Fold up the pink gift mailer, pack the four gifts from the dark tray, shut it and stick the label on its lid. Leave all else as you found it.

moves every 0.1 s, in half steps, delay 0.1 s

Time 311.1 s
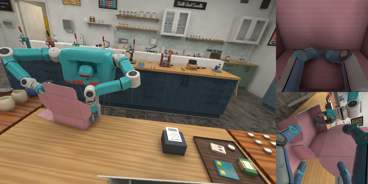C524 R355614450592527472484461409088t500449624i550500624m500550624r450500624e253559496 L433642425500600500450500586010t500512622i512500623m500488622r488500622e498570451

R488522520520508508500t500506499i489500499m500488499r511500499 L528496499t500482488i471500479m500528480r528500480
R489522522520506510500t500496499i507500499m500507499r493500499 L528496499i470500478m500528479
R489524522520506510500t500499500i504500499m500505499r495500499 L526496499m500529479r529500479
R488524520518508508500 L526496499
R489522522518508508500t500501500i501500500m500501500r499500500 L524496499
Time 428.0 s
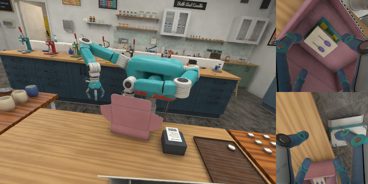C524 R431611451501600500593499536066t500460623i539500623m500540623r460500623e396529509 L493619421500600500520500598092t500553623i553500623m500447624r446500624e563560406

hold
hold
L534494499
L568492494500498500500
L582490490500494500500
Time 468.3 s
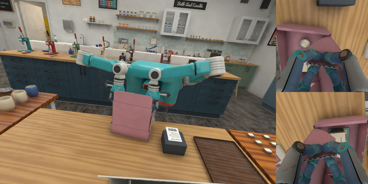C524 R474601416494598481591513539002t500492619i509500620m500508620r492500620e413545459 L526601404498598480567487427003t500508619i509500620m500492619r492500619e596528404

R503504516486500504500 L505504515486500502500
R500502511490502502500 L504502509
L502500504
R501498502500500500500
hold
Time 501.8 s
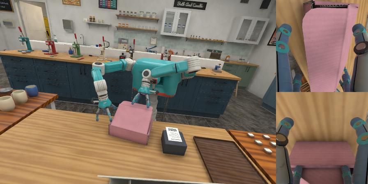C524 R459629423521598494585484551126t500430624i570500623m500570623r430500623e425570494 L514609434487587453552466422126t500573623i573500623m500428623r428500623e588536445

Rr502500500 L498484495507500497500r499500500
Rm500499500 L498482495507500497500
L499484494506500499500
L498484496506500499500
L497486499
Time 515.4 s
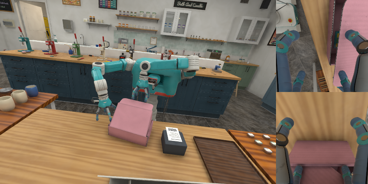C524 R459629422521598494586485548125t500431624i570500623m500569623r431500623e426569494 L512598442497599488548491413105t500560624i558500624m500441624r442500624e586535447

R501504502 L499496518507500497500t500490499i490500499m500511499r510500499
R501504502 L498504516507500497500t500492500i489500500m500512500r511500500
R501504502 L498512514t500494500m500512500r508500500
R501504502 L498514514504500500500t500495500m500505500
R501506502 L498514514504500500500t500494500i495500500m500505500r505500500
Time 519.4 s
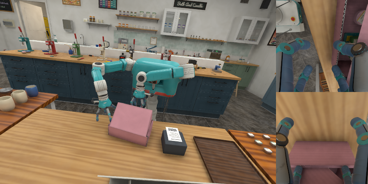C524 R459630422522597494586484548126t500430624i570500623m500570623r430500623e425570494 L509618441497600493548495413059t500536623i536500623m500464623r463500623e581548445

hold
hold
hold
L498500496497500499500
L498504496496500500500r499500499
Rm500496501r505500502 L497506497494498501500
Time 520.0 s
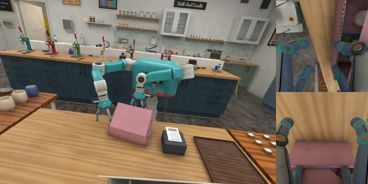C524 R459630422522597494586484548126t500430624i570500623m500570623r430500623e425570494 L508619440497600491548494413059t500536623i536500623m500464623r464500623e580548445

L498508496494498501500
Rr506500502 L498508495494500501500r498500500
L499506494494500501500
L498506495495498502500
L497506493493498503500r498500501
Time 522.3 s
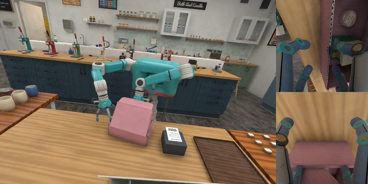C524 R458629423521598494586484548123t500430624i570500623m500566624r434500624e425569495 L507627434492595471550478416059t500536623i536500623m500464623r463500623e578548446

R488460503t500504500i495500500m500497500r502500499 L501496502498500501500
R491458495497500499500m500498499r500500498
R491456484497500497500t500508499i491500500m500494499r503500498
R492456482497500497500i495500500m500497499r501500499
R496456482497500497500t500506499i492500500m500493499r506500499 L501496502
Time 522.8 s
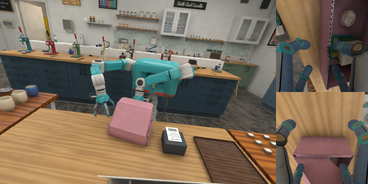C524 R455618420522597493586484549111t500437623i562500623m500561623r438500624e425564495 L507626434492595470550478416059t500536623i536500623m500464623r463500623e578548446

R497456484496500495500t500509500i495500500m500496500r510500500
R495456485t500509500i492500500m500492500r511500500 L502496504
R495456483497500497500t500508500i489500500m500489500r511500500 L504496514502500499500
R498458481496502495500t500506500i488500500m500491500 L508494523
R515462480496502495500t500505500i495500500 L510492528502500499500
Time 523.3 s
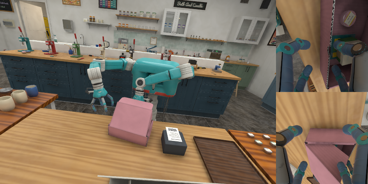C524 R454607415526596489585483549088t500449623i551500623m500550623r451500623e428560492 L507626436492595471550478416059t500536623i536500623m500464623r463500623e578547446

R535466476496500495500t500506500i495500500m500495500r505500500 L510492528504500498500
R546470475496500495500t500507500i495500500m500495500r505500500 L512492527
R547470477496500495500t500507500i491500500m500491500r508500500 L511492526504500500500
R545468478496500495500i495500500m500495500r505500500 L509488525508500499500
R547470477496500495500t500505500i495500500m500495500r505500500 L506482524510500498500
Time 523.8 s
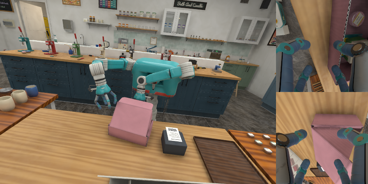C524 R464599409530594486585480549070t500458623i541500623m500542623r459500623e436557486 L510625443493596474550481415059t500536623i536500623m500464623r463500623e580545446

R552484479497502497500t500502500i499500500m500499500r501500500 L505478522512500497500
R560500482t500507499i489500498m500490498r510500498 L505478522511500495500
R565508484t500502500i497500500m500497500r503500500 L508478523511500495500
R565508484t500508499i489500498m500489498r511500498 L507476521512500497500
R565508484t500499501i502500501m500502501r498500501 L506476515512500497500
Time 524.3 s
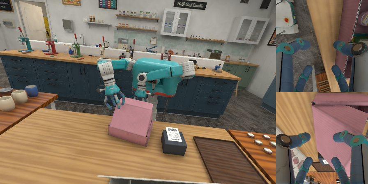C524 R480598403532594484585480549057t500464623i534500622m500535622r465500623e445557480 L511619449496599484549488414059t500536623i536500623m500464623r463500623e582543445

R566508482i503500501 L503478507512500497500
R566508482 L502478504512500497500
R560508487 L501476502514500496500
R538510501 L499476503514500496500
R517510514 L499478503512500497500
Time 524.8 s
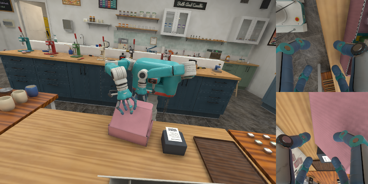C524 R496601398531594484585480549059t500464623i536500623m500536623r464500623e456558475 L512614451499600496549497413059t500536623i536500623m500464623r463500623e583544445

R505508517 L499486503
R504504514
R504504509
R504504509
R504504509
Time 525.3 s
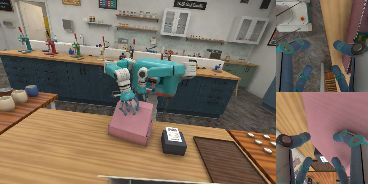C524 R498603401531594484585480549059t500464623i535500623m500536623r464500623e453559477 L512612451500600500549500413059t500536623i536500623m500464623r463500623e583544445

R504504509i502500500
R502504510
R502504510i503500500
R501504508
R504504509i504500500
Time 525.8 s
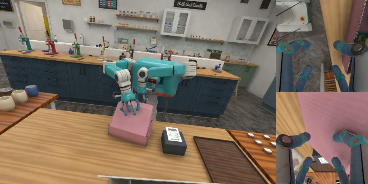C524 R498605403531594484585480549059t500464623i534500623m500536623r464500623e450560477 L512612451500600500549500413059t500536623i536500623m500464623r463500623e583544445

R504504509
R503504507i504500501
R502502505i504500501
Ri504500501
Ri504500501
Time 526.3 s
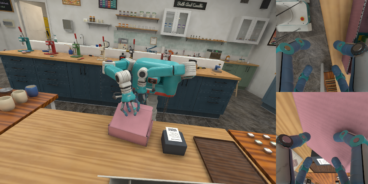C524 R499606405531594484585480549059t500464623i536500623m500536623r464500623e450561478 L512612451500600500549500413059t500536623i536500623m500464623r463500623e583544445

hold
hold
L497496497502500499500
L491494491
L489494490502500499500
L489496490502500499500
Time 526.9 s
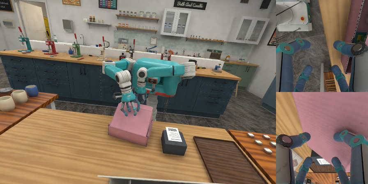C524 R499606405531594484585480549059t500464623i536500623m500536623r464500623e450561478 L510611449501600501549501413059t500536623i536500623m500464623r463500623e581545445

Ri504500500 L489496490502500499500
L491494491502500499500
L495494494502500499500
L496498495
L498504495
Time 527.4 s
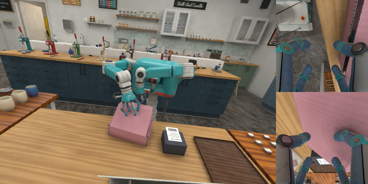C524 R499606405531594484585480549059t500464623i537500623m500536623r464500623e450561478 L508611447501600503549502413059t500536623i536500623m500464623r465500623e579546446

Ri504500501 L499508494
L500510496r497500500
L500512496
L500512496r496500500
L500512496498498501500
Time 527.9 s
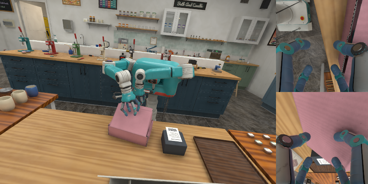C524 R499606405531594484585480549059t500464623i536500623m500536623r464500623e450561478 L508614446501600503548502413059t500536623i536500623m500464623r466500623e579548446

L500512496r495500500
L499510494496500502500
L499510494r495500500
L499510494
L497510493497498499500
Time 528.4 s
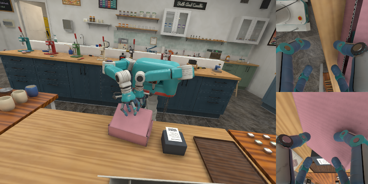C524 R499606405531594484585480549059t500464623i536500623m500536623r464500623e450561478 L508618444500600501548501412059t500536623i536500623m500464623r465500623e579550445

L497510493496498500500r495500501
L499510492
L498510490
L498510490498500501500r495500500
L499510492496500502500
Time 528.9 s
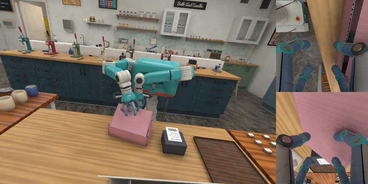C524 R499606405531594484585480549059t500464623i536500623m500536623r464500623e450561478 L507621442500600499548499413059t500536623i536500623m500464623r464500623e578551445

L499504494
Lr496500500
hold
hold
L498500496498498501500
L499504494
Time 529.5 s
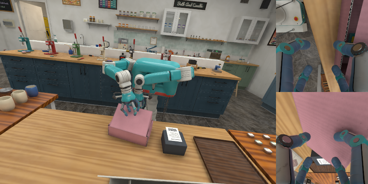C524 R499606405531594484585480549059t500464623i537500623m500536623r464500623e450561478 L507622441500600498548498413059t500536623i536500623m500464623r463500623e577552445

L499504492
L498502490496500502500
L498502490
L498502490496498502500
L498504490494498501500
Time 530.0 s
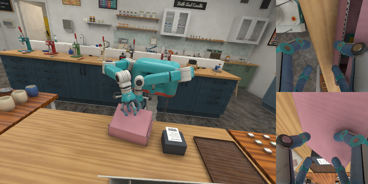C524 R499606405531594484585480549059t500464623i536500623m500536623r464500623e450561478 L506624439499600496548497412059t500536623i536500623m500464623r463500623e577553446

Ri504500500 L498504490494498501500
L498502490495498502500r497500501
L498502490495498502500
L498500490
L498500490496500502500r497500500
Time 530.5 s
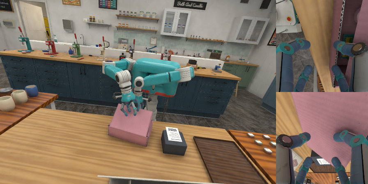C524 R499606405531594484585480549059t500464623i536500623m500536623r464500623e450561478 L505626437498600492549494413059t500536623i536500623m500464623r464500624e576553446

Ri505500501 L499498492496500502500
hold
L501496497498498501500
hold
Ri506500501
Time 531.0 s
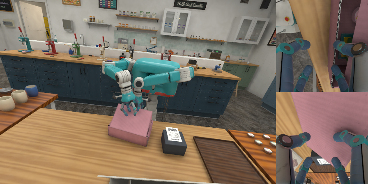C524 R499606405531594484585480549059t500464623i536500623m500536623r464500623e450561478 L505626436497599490548493413059t500536623i536500623m500464623r464500623e576553446

Lr495500500
R502500504
R502502504
R501504506 L501494497
R501506508
R501506508
R501502506i506500501 L502496499
R501502506
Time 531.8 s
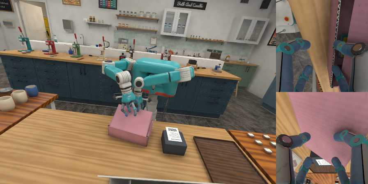C524 R499608406531594484585480549059t500464623i536500623m500536623r464500623e448562478 L505626436497599490548493413059t500536623i536500623m500464623r463500623e577553446

R501504506 L502496499r497500499
R502504505
R502504505
R502506505 Lr497500500
R502506505i505500501 Lr497500501
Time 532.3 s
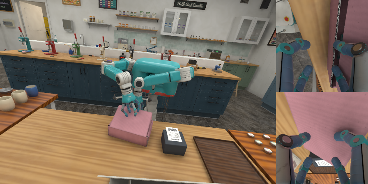C524 R500609407531594484585480549059t500464623i537500623m500536623r464500623e447562479 L505626436497599490548493413059t500536623i536500623m500464623r463500622e577553446

R502504505
R502504505
R501506506
R501506506
R502506504 L500498500
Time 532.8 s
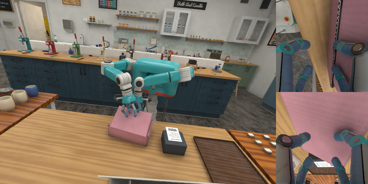C524 R500611408531594484585480549059t500464623i537500623m500536623r464500623e446563479 L505626436497599490548493413059t500536623i536500623m500464623r464500623e577553446

R502506504
R502506505i505500500 L501496502
R502504505i504500500 Lr497500501
R502504504
L501498502
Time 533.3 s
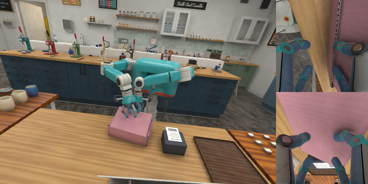C524 R500612409531594484585480549059t500464623i535500622m500536623r464500623e446564479 L505625436497599490549492413059t500536623i536500623m500464623r462500624e577553446

Lr499500500
Ri507500502
L501498502r501500500
L502496504
L503496507
R503504503 L502496510r501500499
R502504505i507500501 L503494512r501500499
R503506507i506500501 L506492515
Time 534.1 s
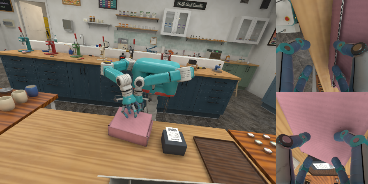C524 R500613409531594484585480549059t500464623i536500623m500536623r464500623e446564479 L506625438497599490549492413059t500536623i536500623m500464623r463500623e577552446

R503510507 L511490515
R503508507 L514488516
R501508508 L514488516
R501508506 L514490516
R501510506 L513490514
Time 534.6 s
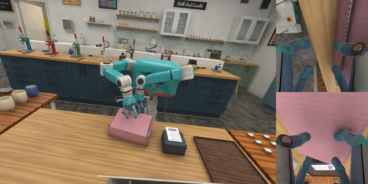C524 R501615410531594484585480549059t500464623i537500623m500536623r464500623e445565480 L509623442497599490549492413059t500536623i536500623m500464623r463500623e580549445

R501510508 L514490511
R501508508 L516490506
R502508505 L519490503
R502508505 L521490504
R502508505i505500501 L519488504
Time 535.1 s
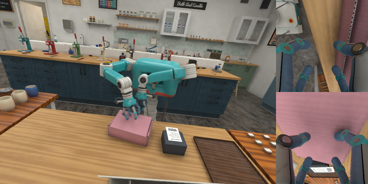C524 R501618411531594484585480549059t500464623i538500624m500536623r464500623e444567480 L514621443497599490549492413059t500536623i536500623m500464623r463500623e585546443

R501508506 L519488503
R501508506i504500501 L519488503
R502508504i504500500 L521488502
R502508504i504500500 L521490504e515484500
R502508504i503500500 L519490503e515486500
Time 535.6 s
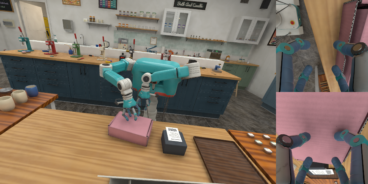C524 R501621412531594484585480549059t500464623i538500623m500536623r464500623e443568481 L519619444497599490549492413059t500536623i536500623m500464623r463500623e589543442

R502508504 L512492503
R502508504
R502508504
R501508502i502500501
hold
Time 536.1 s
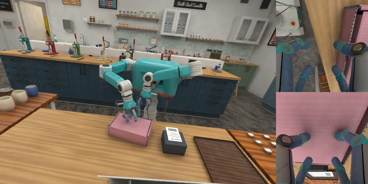C524 R501624413531594484585480549059t500464623i538500623m500536623r464500623e443570481 L521618444497599490549492413059t500536623i536500623m500464623r463500623e591542442

Ri501500501
Ri501500500
hold
Ri501500500
R501500502i500501500
hold
R502502504
R502502504i499500500
R502502504
R502500504
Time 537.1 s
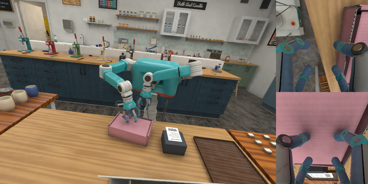C524 R501624413531594484585480549059t500464623i537500623m500536623r464500623e443570481 L521618444497599490549492413059t500536623i536500623m500464623r463500623e591542442

R502500505
Ri501500501
R502498504
hold
Ri503500501
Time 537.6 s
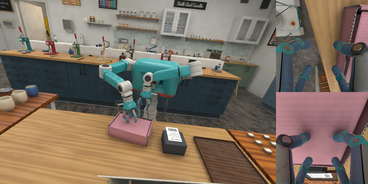C524 R502625414531594484585480549059t500464623i535500623m500536623r464500623e442570481 L521618444497599490549492413059t500536623i536500623m500464623r463500623e591542442

hold
Ri504500501
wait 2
R501496502i505500501
R501494502
R500492500
R500492500
R501490502i500500499
R502490504i498500499
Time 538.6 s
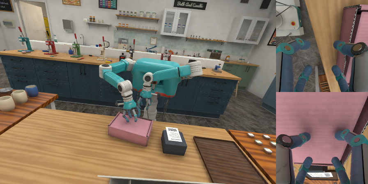C524 R502624414531594484585480549059t500464623i539500624m500536623r464500623e442569481 L521618444497599490549492413059t500536623i536500623m500464623r463500623e591542442

R497482503
R491476504i498500500
R489472505
R490472507
R492472506
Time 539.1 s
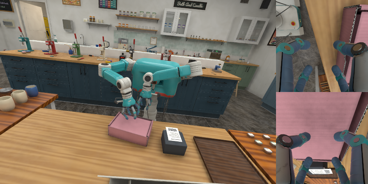C524 R500618415531594484585480549059t500464623i536500623m500536623r464500623e441567482 L521618444497599490549492413059t500536623i536500623m500464623r463500623e591542442

R491474504
R495484502
hold
hold
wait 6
R488496499 L515496500490508491500i499500500r501500500
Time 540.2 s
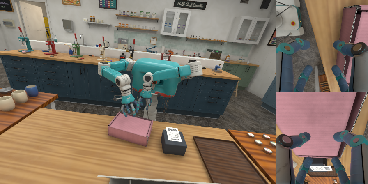C524 R498615415531594484585480549059t500464623i536500623m500536623r464500623e440565483 L521618444497599490549492413059t500536623i536500623m500464623r463500623e591542442

R477494497m500499500 L530496498479516483500t500499500m500501500
R472494497 L532496499477520482500t500495499i494500499m500506499r506500499
R474494496t500501500i499500500r501500500 L531498497477522482500t500499500i500500501m500500501r500500501
R474496496 L532498494476522480500i500500501m500500501r501500500
R474496496m500499500r502500500 L533498496476520480500t500501500i501500500m500499500
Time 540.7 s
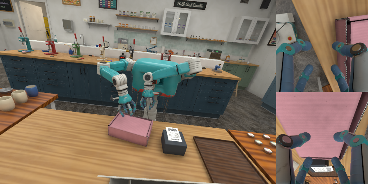C524 R492615414531594484585480549058t500464623i536500623m500536623r464500623e437565484 L528618442508595471532470410054t500534623i534500623m500466623r466500623e588536445

R474494496r501500500 L532496499477520482500
R476494495t500501500i499500500 L534496498476520480500i498500500m500502500r501500500
R476494495 L533496496476520480500i499500500m500501500
R474494496 L531496497477520482500
R474496496 L532496499477520482500t500496500i494500499m500506499r506500499
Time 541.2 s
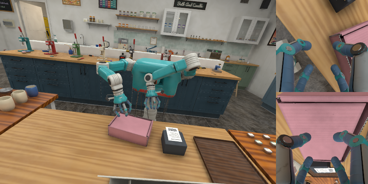C524 R485614412532594484585480549056t500465623i535500623m500535623r465500623e436565485 L537617440517584448507447416054t500534623i534500623m500466623r466500623e585531449

R474496496i499500500m500499500r501500500 L534498498474520481500t500499500i499500500m500501500r501500500
R475496498 L532504492477520482500t500496499i494500499m500506499r505500499
R477494497t500501500r502500500 L533510485477520482500t500500501i501500500m500499500r499500500
R476494495r501500500 L533514481477518482500
R476494495 L532514479479518483500t500501501m500498501r498500501
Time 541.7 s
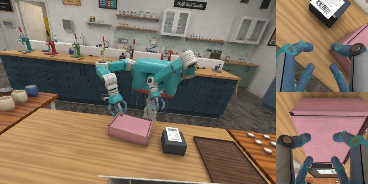C524 R478614410532594484585480549055t500466623i534500623m500534623r466500623e434565486 L546619437518567428481430431048t500531623i530500623m500470622r470500622e580531452

R475494498 L533514481479518483500e475510509
R475494498i499500500m500499500 L533516481477518482500r500500501
R475494498 L532514479477520482500
R477496497 L532516479479520483500t500499500i499500501m500501500r501500500
R488496497 L534516478477518484500e488536492
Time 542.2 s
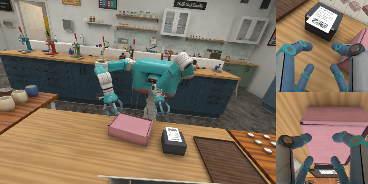C524 R471613409531594484585480549054t500466623i534500623m500533623r467500623e433565487 L555623431514548413458423451050t500532624i532500623m500468623r468500623e574535453

L535514480477518482500t500498499i500500501r501500499e495544485
R501496502 L535514480477518482500t500499500i499500500r501500500e494544485
L532514479479518483500e494544487
L519512478484516488500e496534491
L506508475487512490500
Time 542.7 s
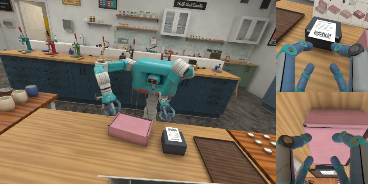C524 R470613409531594484585480549054t500466623i533500623m500533623r467500623e433565487 L563627424504528404440424475048t500530623i531500624m500469623r469500623e572546450

L504506474490508491500
L504504474490508491500
L504504474490510491500
L503504472490508491500e505520491
L503504472490508491500e517524484
